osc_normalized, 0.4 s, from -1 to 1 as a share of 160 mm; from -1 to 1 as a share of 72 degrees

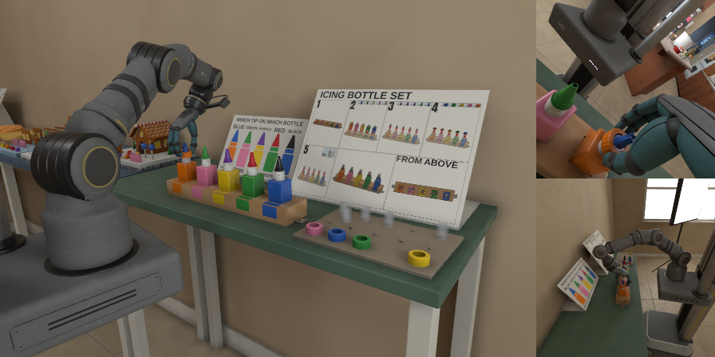R 395 269 119, 0 1 -100, -100 -8 0, 28, tips 13 18 105, 21 59 106, 6 59 105. Base. Camera -97 -661 329, 62 74 -28, 76 -65 -4

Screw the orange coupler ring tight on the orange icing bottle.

[-0.003, -0.001, -0.016, 0.001, -0.001, -0.090, 0.72, 0.008, 0.097, -0.027, -0.007, -0.030, -0.011, 0.001, -0.042, -0.015, 0.000, 0.000, 0.000]
